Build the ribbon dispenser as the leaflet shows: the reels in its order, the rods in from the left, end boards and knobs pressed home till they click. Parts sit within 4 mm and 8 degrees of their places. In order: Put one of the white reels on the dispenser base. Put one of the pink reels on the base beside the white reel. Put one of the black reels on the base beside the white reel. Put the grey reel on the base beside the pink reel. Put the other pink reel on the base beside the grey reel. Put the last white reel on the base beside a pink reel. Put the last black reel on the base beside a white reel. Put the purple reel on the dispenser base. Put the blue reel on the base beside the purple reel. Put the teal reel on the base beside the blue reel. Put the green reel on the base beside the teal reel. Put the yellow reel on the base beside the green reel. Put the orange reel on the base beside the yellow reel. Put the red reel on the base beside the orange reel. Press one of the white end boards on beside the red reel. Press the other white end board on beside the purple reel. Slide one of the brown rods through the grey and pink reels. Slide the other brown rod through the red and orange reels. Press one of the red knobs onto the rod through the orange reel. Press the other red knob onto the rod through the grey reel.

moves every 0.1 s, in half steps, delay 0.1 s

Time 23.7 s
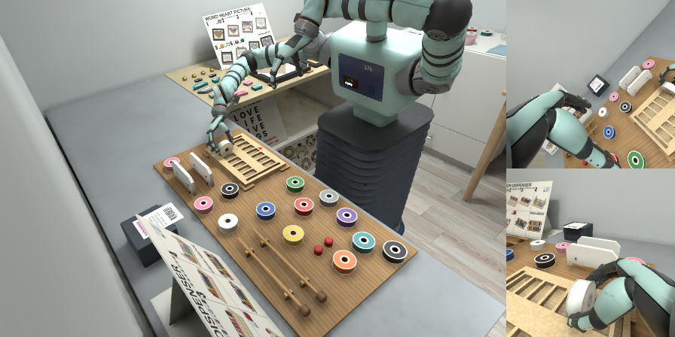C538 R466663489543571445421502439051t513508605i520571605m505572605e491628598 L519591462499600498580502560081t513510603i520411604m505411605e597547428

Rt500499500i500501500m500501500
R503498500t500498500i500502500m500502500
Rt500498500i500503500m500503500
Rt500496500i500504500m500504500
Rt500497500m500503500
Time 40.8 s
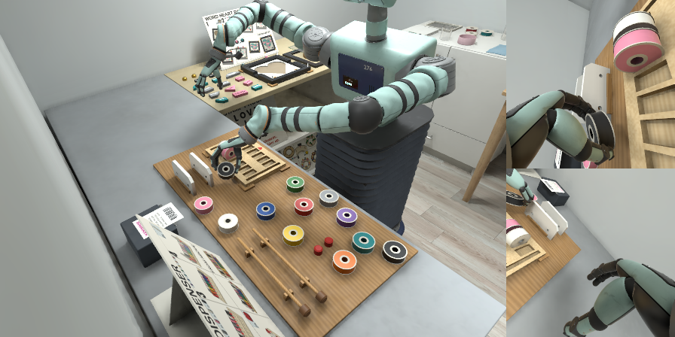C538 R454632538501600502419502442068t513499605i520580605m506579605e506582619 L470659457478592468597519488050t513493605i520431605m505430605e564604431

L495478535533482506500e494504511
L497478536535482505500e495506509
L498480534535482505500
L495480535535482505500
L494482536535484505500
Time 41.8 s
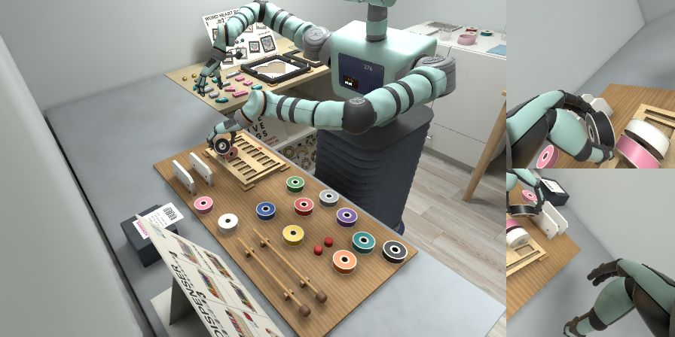C538 R454632538501600502419502442068t513499605i520580605m506579605e506582619 L466650478473594519592520533050t513493605i520431605m505430605e562608436

L496488537535482505500
L496488537535482505500e492514517
L496490537533482503500e493514515
L497494539532482505500
L497502536529484505500
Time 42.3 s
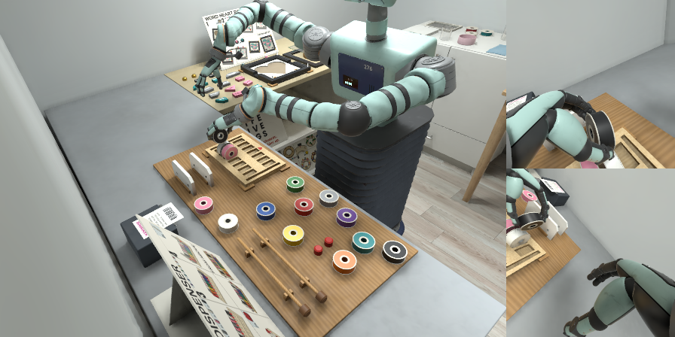C538 R454632538501600502419502442068t513499605i520580605m506579605e506582619 L464648489465583543584508554050t513493605i520431605m505430605e560613439

L498510532525488504500
L499532520513494503500
L501546508504498501500
L503546500
L503536500
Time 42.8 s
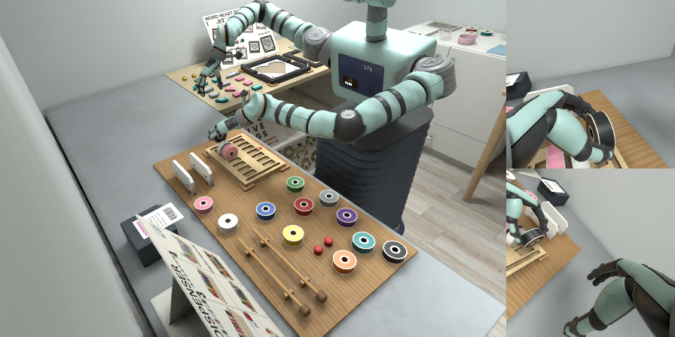C538 R454632538501600502419502442068t513499605i520580605m506579605e506582619 L462657495459576551580502561050t513493605i520431605m505430605e560622443

L503518500
hold
hold
hold
L504500495
L502504494500498500500
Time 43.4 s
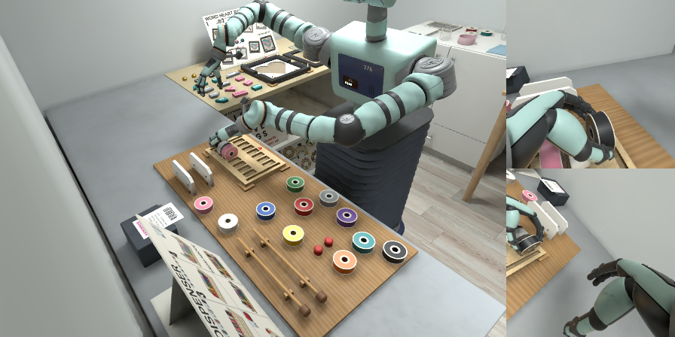C538 R454632538501600502419502442068t513499605i520580605m506579605e506582619 L462660495459576551580502560050t513493605i520431605m505430605e560623444

L501504498
L502502504502500501500
L504504501506500505500
L507508495511500509500t500490499i500505500m500505499e509514492
L508508493509500507500t500497500i500502500m500502500
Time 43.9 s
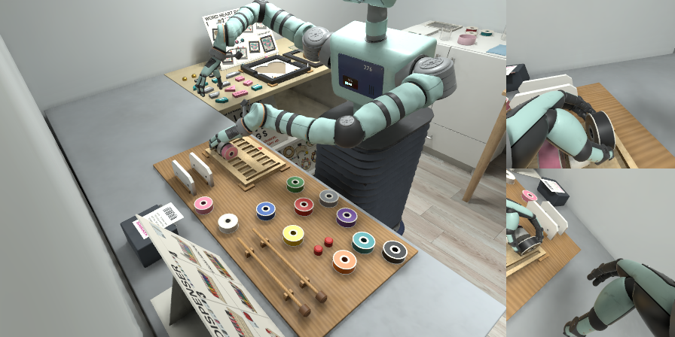C538 R454632538501600502419502442068t513499605i520580605m506579605e506582619 L462662495457572554579502561050t513493605i520431605m505430605e562626443

L507504495506500505500t500501500i500499500m500499500
Lt500501500i500499500m500498500
L503496500502500501500t500501500i500498500m500498500
Lt500502500i500497500m500497500
Lt500504500i500496500m500496500
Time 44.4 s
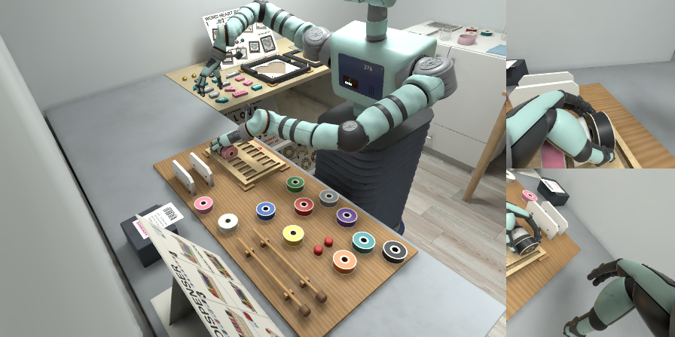C538 R454632538501600502419502442068t513499605i520580605m506579605e506582619 L462663494455569556579502561055t513495605i520429605m505428606e563627442

Lt500503500i500495500m500496500
Lt500501500
L504494501
L508476496
L514458488
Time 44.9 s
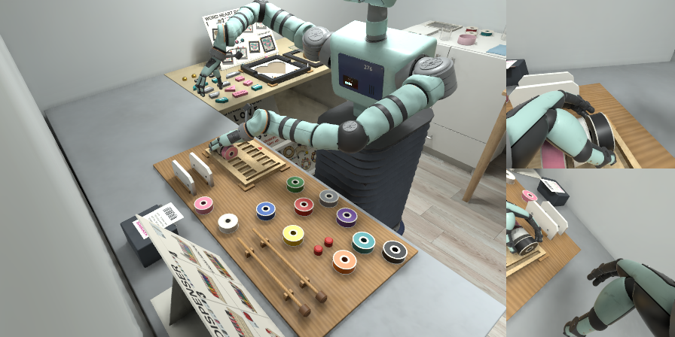C538 R454632538501600502419502442068t513499605i520580605m506579605e506582619 L463661494455569556579502561061t513498605i520424605m505424606e563627441

L532456472491502495500
L552464460479506491500
L562474454472508488500e522452446
L566482453468508485500t500501500i500499500m500499500
L569486452465508483500
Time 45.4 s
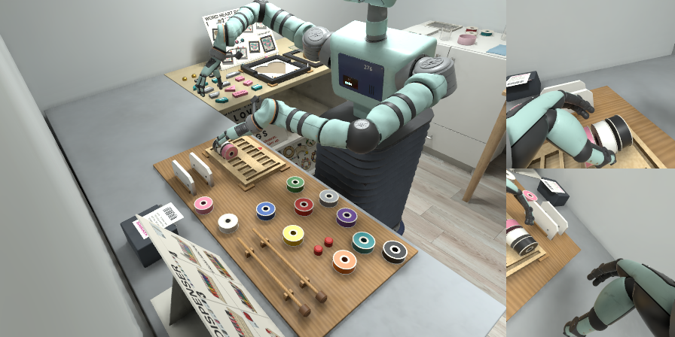C538 R454632538501600502419502442068t513499605i520580605m506579605e506582619 L474654484462580546581506558061t513498605i520424605m505424606e568617428

L569490452464508481500i500499500m500498500
L567492454465508483500t500501500
L567494454465510483500t500501500i500499500e522452469
L567496454464510481500
L567496454464508481500t500501500i500499500m500499500
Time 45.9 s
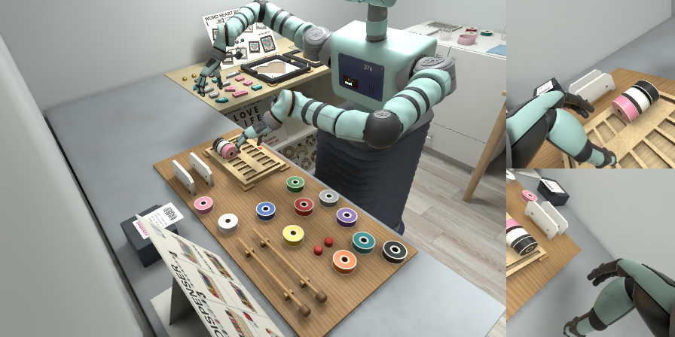C538 R454632538501600502419502442068t513499605i520580605m506579605e506582619 L492653471477595519587511548064t513499605i520422605m505422606e575605418

L569496455465508483500i500499500
L569498455465508483500t500501500i500498500m500499500
L569500452464506481500t500501500i500499500
L567502451462508483500
L567502451462508483500
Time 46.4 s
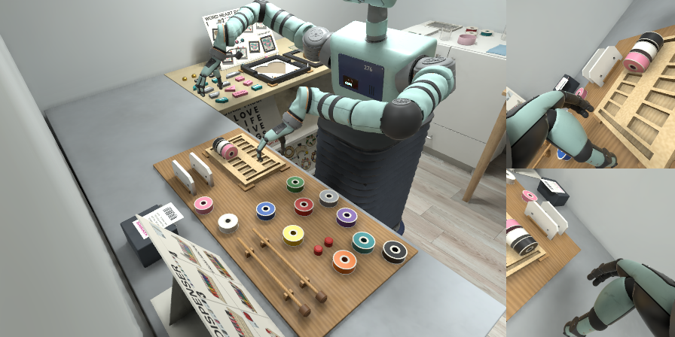C538 R454632538501600502419502442068t513499605i520580605m506579605e506582619 L513654456493599484592512536067t513501605i520421605m505421606e582597413

L569502452464508481500
L569506452465506483500
L569506452465506483500
L569508455464508481500
L567510454464508481500
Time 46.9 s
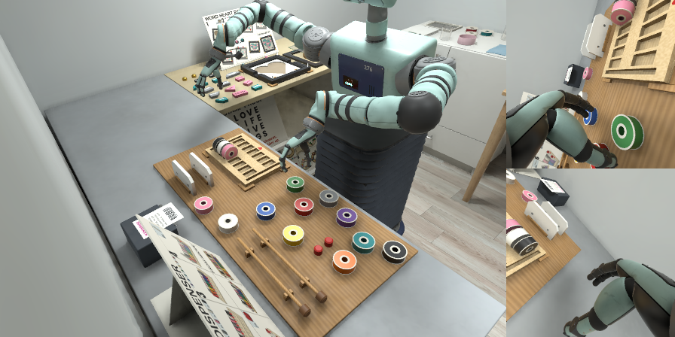C538 R454632538501600502419502442068t513499605i520580605m506579605e506582619 L531655442505588453596508526067t513501605i520421605m505421606e589591409

L567514454464506484500e515490494
L565516457466506485500
L555518467473506486500
L541520474480504489500
L522512485
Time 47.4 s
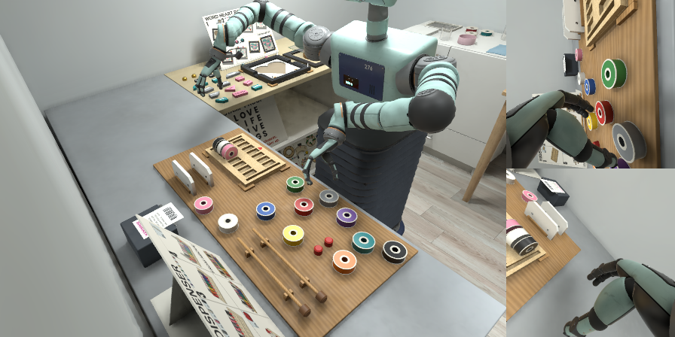C538 R454632538501600502419502442068t513499605i520580605m506579605e506582619 L545659431511572432598503519067t513501605i520421605m505421606e593592407

L508504496
hold
hold
L504518495
L506538489
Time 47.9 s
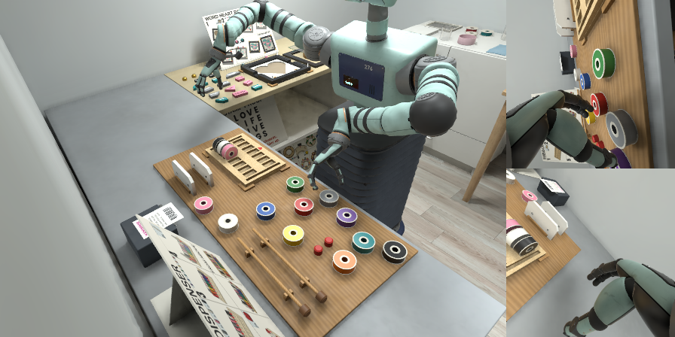C538 R454632538501600502419502442068t513499605i520580605m506579605e506581619 L547662430511571430598502518067t513501605i520421605m505421606e593594406

L504536488
L505526491t500498500i500503500m500502500
L505520494i500501500m500501500
L504514495t500493501i500503501m500503500
L502508497t500497500i500504500m500504500
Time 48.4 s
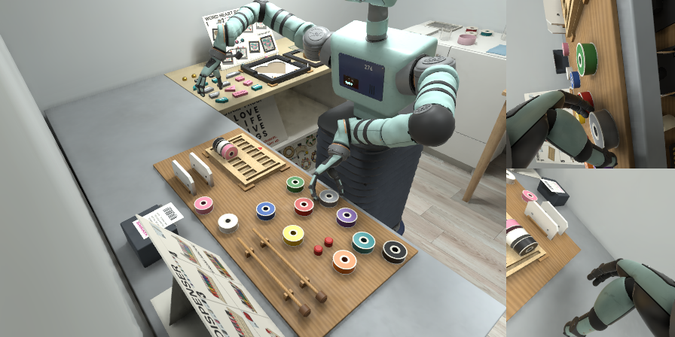C538 R454632538501600502419502442068t513499605i520580605m506579605e506582619 L548670427512570430598502518064t513498605i520422606m505422606e594599406

L501502498t500492500i500510500m500509500
L502500501t500501500i500499500m500501500
Lt500494500i500501500m500503499
Lt500489499i500503500m500505499
Lt501486499i500506500m500507499
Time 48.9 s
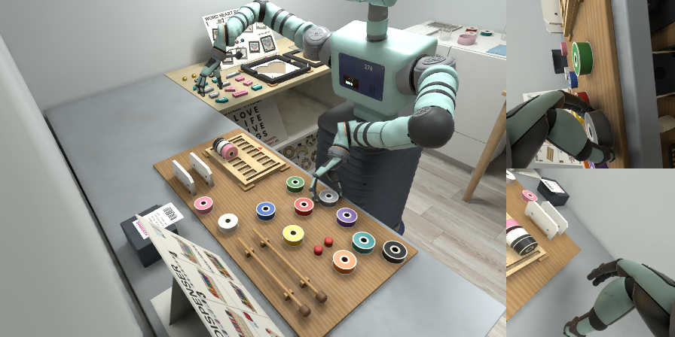C538 R454632538501600502419502442068t513499605i520580605m506579605e506582619 L547671427511571430598502518054t513494605i519427606m505427605e594600406

L499496502i500507500m500507499
L486482512503498500500t500488499i500508500m500509499
L470468522508498503500
L458466528518496509500
L452470531528492512500
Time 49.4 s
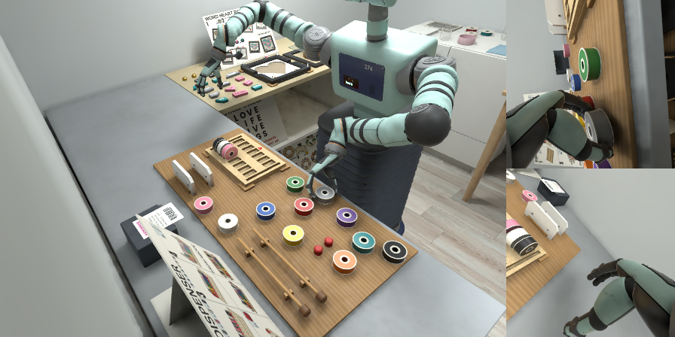C538 R454632538501600502419502442068t513499605i520580605m506579605e506582619 L542667431511574433598503520050t513492605i520428606m506429605e591597407

L452474531532492515500e493488505
L452478531533492516500e496492502
L452480531536492516500e496500502
L451482530536492516500e497506500
L450484531535492517500e497510500
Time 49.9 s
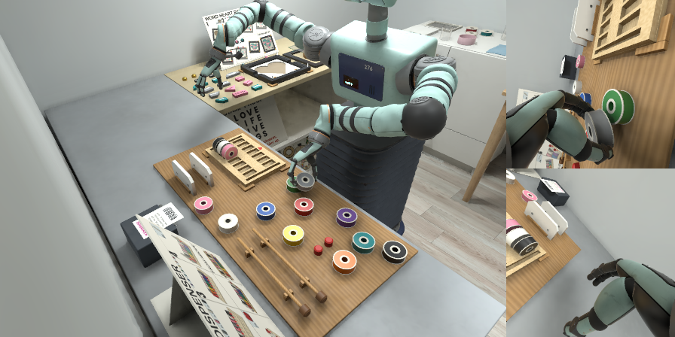C538 R454632538501600502419502442068t513499605i520580605m506579605e506582619 L528662440505592460595508530050t513492605i520428606m506429605e589596408

L450486531535492517500e496514502
L452488531535492517500e493518502
L452488531535492517500
L451490530535492517500
L451490530535492517500
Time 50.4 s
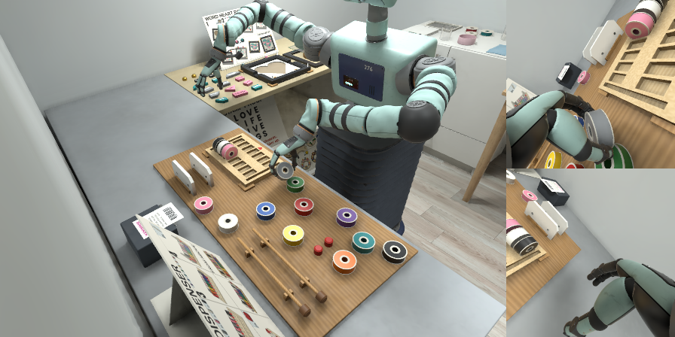C538 R454632538501600502419502442068t513499605i520580605m506579605e506582619 L512659451491599495590510542050t513492605i520429606m506429605e587600409

L454490530535492517500
L454492532535492517500
L452494531535490517500
L451496533535490517500
L451498533535492517500
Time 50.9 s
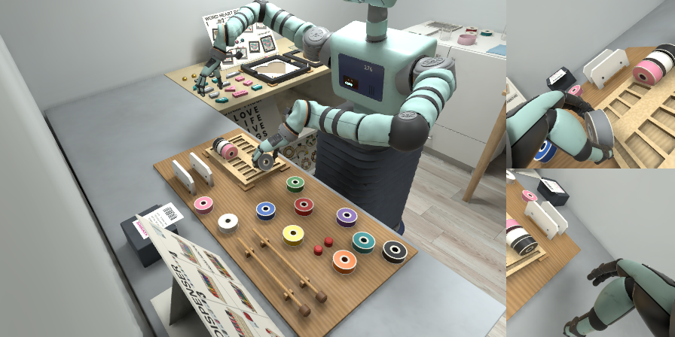C538 R454632538501600502419502442068t513499605i520580605m506579605e506582619 L498657460478595522585508551050t513492605i520429606m506429605e583609412

L451500533536492519500
L452500531535490517500e484542520
L454502532533492516500e481540523
L453504534526494513500
L454508535515496510500
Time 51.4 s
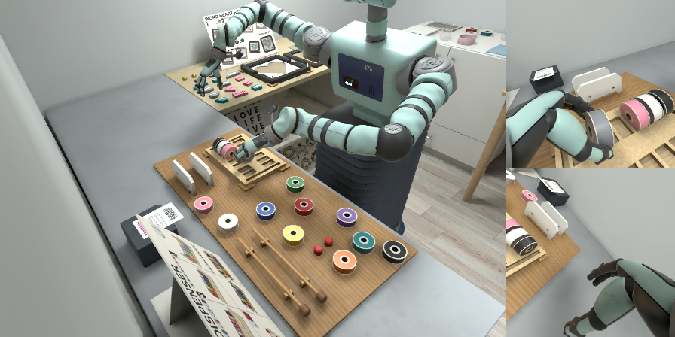C538 R454632538501600502419502442068t513499605i520580605m506579605e506582619 L482657471462578549580502560050t513492605i520429606m506429605e578619418

L462510531506498505500
L474512523
L488508511
Lt501487499
hold
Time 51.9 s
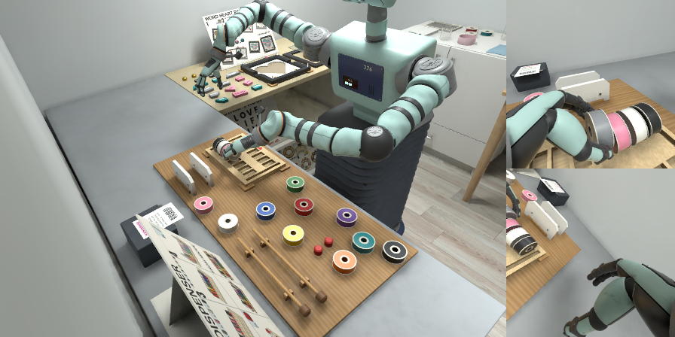C538 R454632538501600502419502442068t513499605i520580605m506579605e506582619 L476660477460576551580501560050t513492605i520429606m506429605e573622424

hold
L502502501497498498500
L500506503492498494500
L500506503494498498500
L502504504
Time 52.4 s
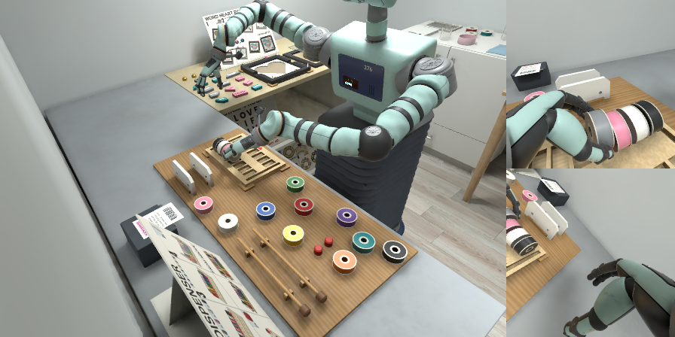C538 R454632538501600502419502442068t513499605i520580605m506579605e506582619 L475661477461579548579501561050t513492605i520429606m506429605e572622426

L504506501506500505500
L505508497512500507500t501490499i500505499m500506499
L507506495509500507500t500497500i500502500m500502500
L505504497506500505500t500501500i500499500m500499500
L504500498t500501500i500498500m500498500
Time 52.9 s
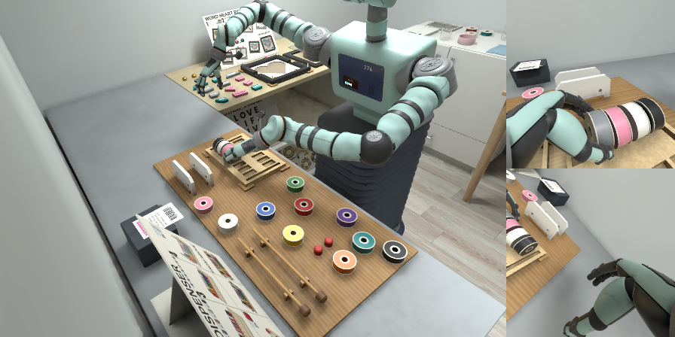C538 R454632538501600502419502442068t513499605i520580605m506579605e506582619 L476664477458574553579501561052t513493605i520428605m506429605e574627425

L504498498502500501500t500501500i500498500m500498500
Lt500502500i500497500m500497500
Lt500503500i500497500
Li500498500m500497500
Lt500502500
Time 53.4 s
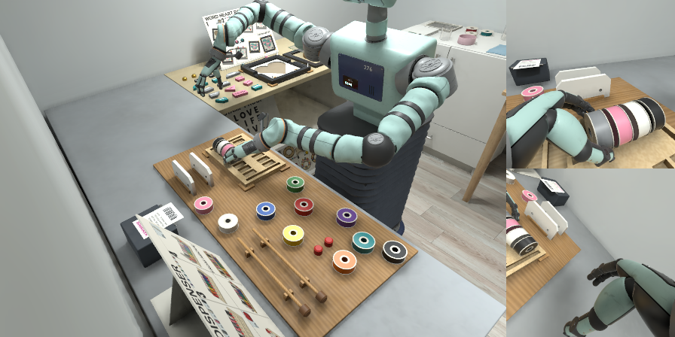C538 R454632538501600502419502442068t513499605i520580605m506579605e506582619 L476664476457573554579501561059t513496605i520424606m506425605e575627424

L503494500
L507474495t500501500e501480493
L510456487499500502500e502466484
L506458482490506500500e500462484
L500468477480512499500e495460491
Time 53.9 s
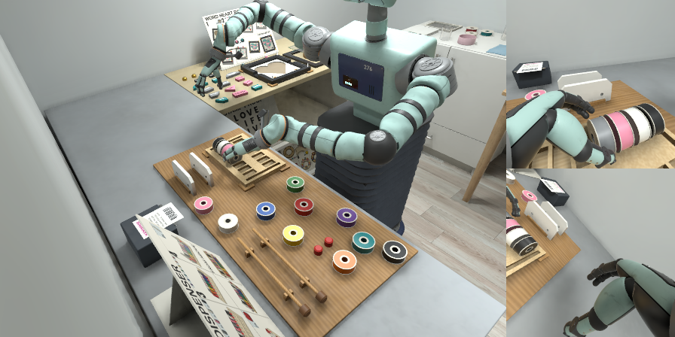C538 R454632538501600502419502442068t513499605i520580605m506579605e506582619 L477658474458574552580503560061t513497605i520424606m506424605e575621422

L494476475474516500500
L491482473470520499500t500501500i500499500m500499500
L491486470467520500500
L489486468468520502500
L490490471468520502500i500499500
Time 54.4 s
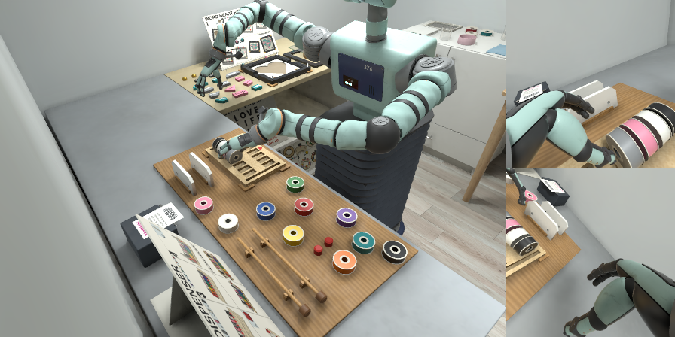C538 R454632538501600502419502442068t513499605i520580605m506579605e506582619 L474654467465586538588517544062t513498605i520424606m506423605e573611421

L490492471467520499500t500501500i500499500m500499500
L488492470467520499500
L488492470466520501500t500502500i500499500m500499500
L490494471466520501500t500501500
L490494471467520499500t500501500i500498500m500499500
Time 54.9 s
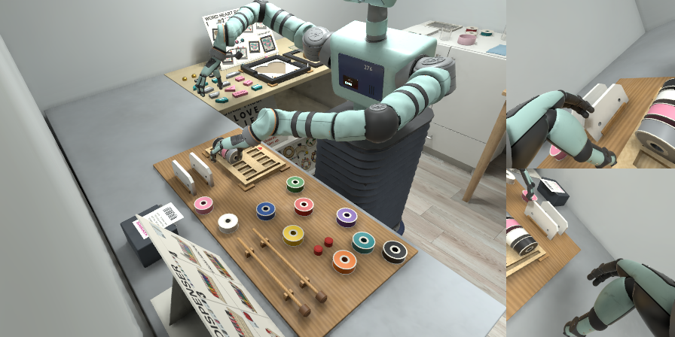C538 R454632538501600502419502442068t513499605i520580605m506579605e506582619 L470654458470594515594527519064t513499605i520423606m506422605e571604423

L490496471467520499500
L490496471469520501500t500501500m500498500e486482514
L488498473469520501500e488482516
L488498473466520501500
L490498471466520501500
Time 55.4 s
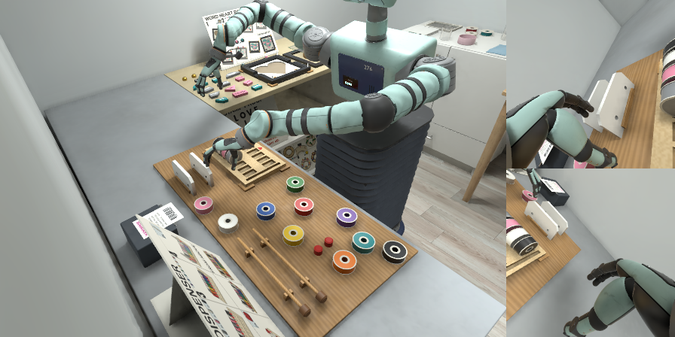C538 R454632538501600502419502442068t513499605i520580605m506579605e506582619 L466654449470595492595529491067t513501605i520421606m506421605e568599426

L490500471467520499500
L490500471469520501500
L490502471468520502500
L491504473466520501500
L490504474467520499500
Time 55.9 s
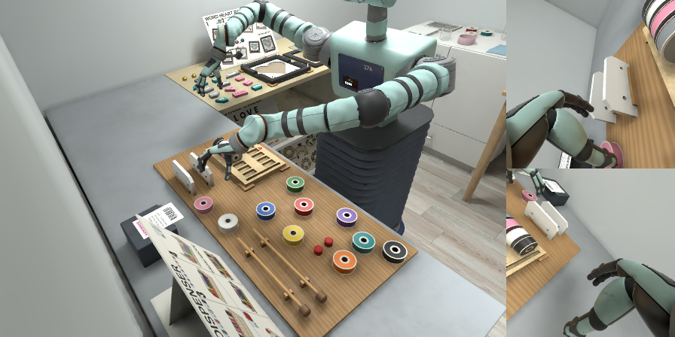C538 R454632538501600502419502442068t513499605i520580605m506579605e506582619 L462655440466589469591523465068t513501605i520421606m506420605e566598429

L490504474467520499500
L491506473466520501500
L491510473468522502500
L492512471469520501500
L494516475474514500500
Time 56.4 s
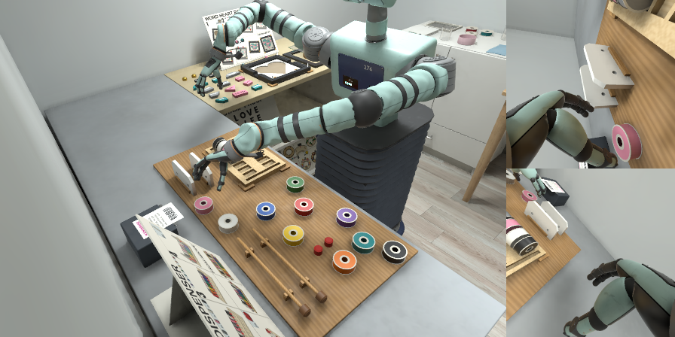C538 R454632538501600502419502442068t513499605i520580605m506579605e506582619 L458657431457576451581508442068t513501605i520421606m506420605e563601432

L495518481483510502500
L499512489492506501500
hold
hold
hold
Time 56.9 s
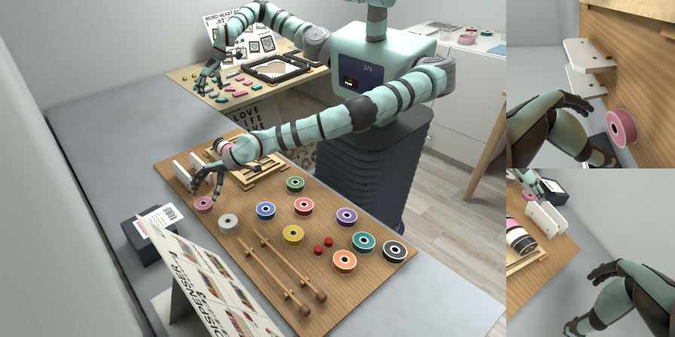C538 R454632538501600502419502442068t513499605i520580605m506579605e506582619 L456661427454570446577502436068t513501605i520421606m506420605e562605434

hold
L506496502
L508496503
hold
L509496502
hold
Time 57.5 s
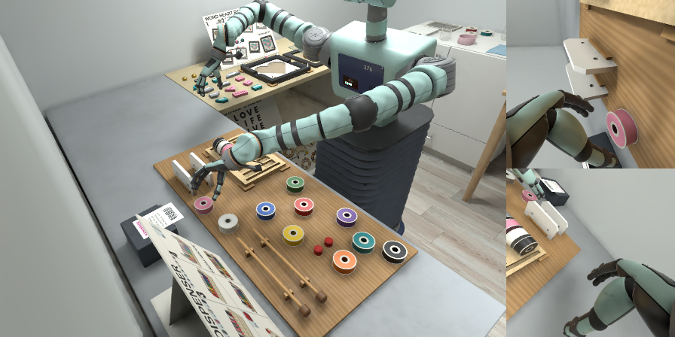C538 R454632538501600502419502442068t513499605i520580605m506579605e506582619 L456661427454570446577502437068t513501605i520421606m506420605e563604434

hold
L501518498
L498536493
L498536493
L501526496t500498500i500501500m500503500
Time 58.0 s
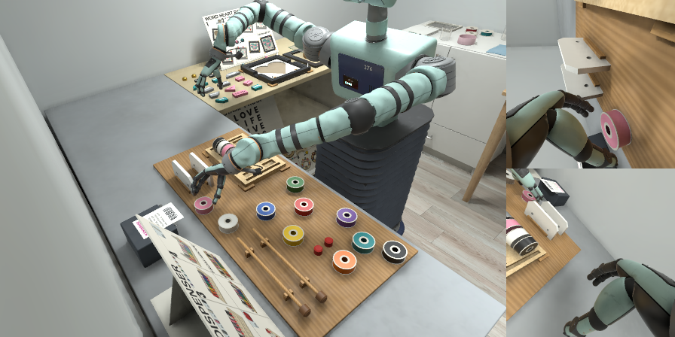C538 R454632538501600502419502442068t513499605i520580605m506579605e506582619 L455667426454570446577502437068t513501605i520421606m506420605e561611436

L502518497i500500499m499502500
L505512497t500494500i500502500m499504500
L506506499t500497500i500503500m500504500
L504502501t500493500i500508500m500509500
Lt500497500i500510500m500505500
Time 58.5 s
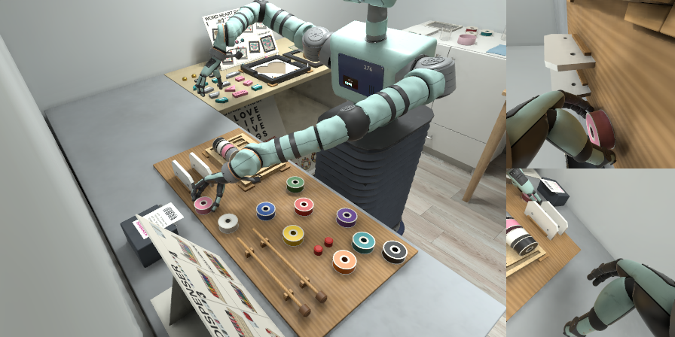C538 R454632538501600502419502442068t513499605i520580605m506579605e506582619 L455671425454570446577502436060t513496605i520423605m505425605e561615439

Lt500497500i500504500m500505500
Lt500502500i500505500m500499500
Lt500496500i500501500m500502500
L508494503t500490500i500503500m500504500
L509482507504496501500t501484499i500505500m500507499
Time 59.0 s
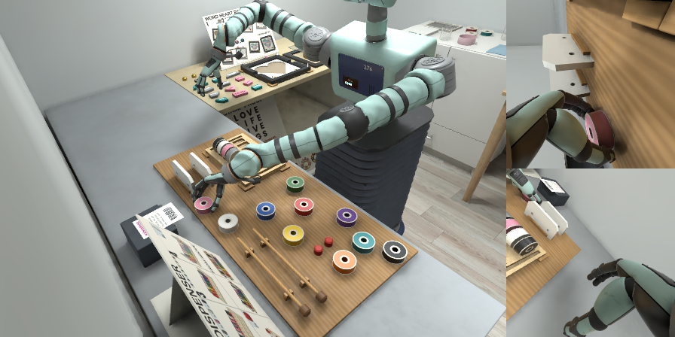C538 R454632538501600502419502442068t513499605i520580605m506579605e506582619 L455671426454570446577502437052t513494605i520430605m505429605e561615439

L513472513510492500500t501486499
L519470518520486501500t500486499i500507500m500508499e504458482
L523474523528482500500i500508500e505460484
L523476526532480498500
L523480526534478499500
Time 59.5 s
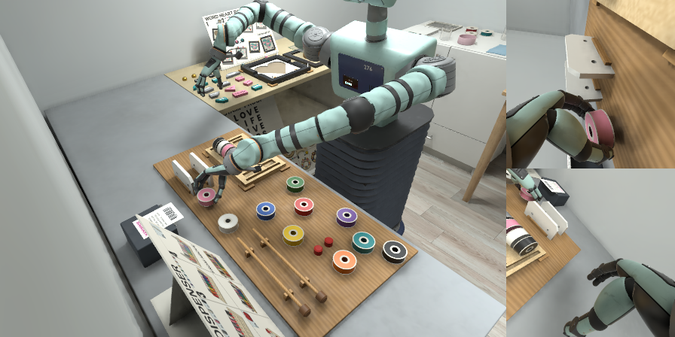C538 R454632538501600502419502442068t513499605i520580605m506579605e506582620 L459665432462582457586514452050t513493605i520430606m505429605e562605434

L523482526533478500500
L524484524533480500500
L521484525534480499500
L522486527534478499500
L522488527533478501500
